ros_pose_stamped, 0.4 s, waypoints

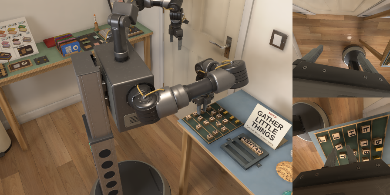R 455 -63 63, 0 0 -100, 98 19 0, 31. L 524 426 225, 0 0 -100, 0 -100 0, 110. Base. Camera -189 -1001 1070, 25 73 -63, 93 -36 -4
right_pose: {position: {x: 0.4548, y: -0.0627, z: 0.0632}, orientation: {x: 0.636, y: 0.772, z: -0.001, w: 0.002}}
right_gripper: {position: 0.0309}
left_pose: {position: {x: 0.5242, y: 0.4263, z: 0.2250}, orientation: {x: -1.000, y: 0.000, z: 0.000, w: 0.000}}
left_gripper: {position: 0.1100}
base: {forward: 0.0000, left: 0.0000, turn_left: 0.000}

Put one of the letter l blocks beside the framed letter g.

right_pose: {position: {x: 0.4383, y: -0.0280, z: 0.0566}, orientation: {x: 0.636, y: 0.771, z: 0.000, w: 0.001}}
left_pose: {position: {x: 0.5241, y: 0.4262, z: 0.2250}, orientation: {x: -1.000, y: 0.000, z: 0.000, w: 0.000}}
base: {forward: -0.0001, left: 0.0000, turn_left: 0.000}
